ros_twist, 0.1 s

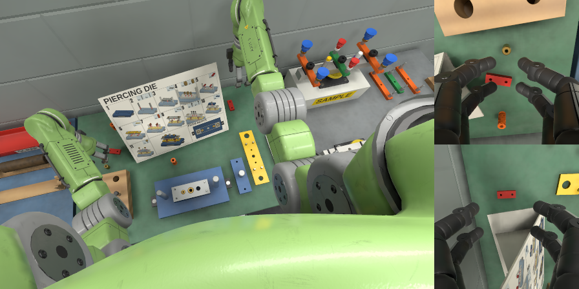R 607 -222 200, -1 0 -100, -100 -1 1, 66, tips 18 -41 147, 18 41 147, -18 40 146, -18 -41 147. L 448 371 84, -1 0 -100, 17 99 0, 26, tips 19 21 147, 18 -21 146, -18 -20 146, -18 21 147. Base. Head -13 67. Camera 91 -13 826, 38 -9 -92, -23 -97 0

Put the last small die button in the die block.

right_twist: {linear: {x: -0.004, y: 0.008, z: -0.210}, angular: {x: 0.00, y: 0.00, z: 0.00}}
right_gripper: {position: 0.066}
right_thumb: {thumb_x: 0.000, thumb_y: 0.000, thumb_z: 0.000}
right_index: {index_x: 0.000, index_y: 0.000, index_z: 0.000}
right_middle: {middle_x: 0.000, middle_y: 0.000, middle_z: 0.000}
right_ring: {ring_x: 0.000, ring_y: 0.000, ring_z: 0.000}
left_twist: {linear: {x: -0.002, y: 0.003, z: -0.071}, angular: {x: 0.00, y: 0.00, z: 0.00}}
left_gripper: {position: 0.026}
left_thumb: {thumb_x: 0.000, thumb_y: 0.000, thumb_z: 0.000}
left_index: {index_x: 0.000, index_y: 0.000, index_z: 0.000}
left_middle: {middle_x: 0.000, middle_y: 0.000, middle_z: 0.000}
left_ring: {ring_x: 0.000, ring_y: 0.000, ring_z: 0.000}
cmd_vel: {linear: {x: 0.000, y: 0.000}, angular: {z: 0.00}}
head: {pan: 0.00, tilt: 0.00}
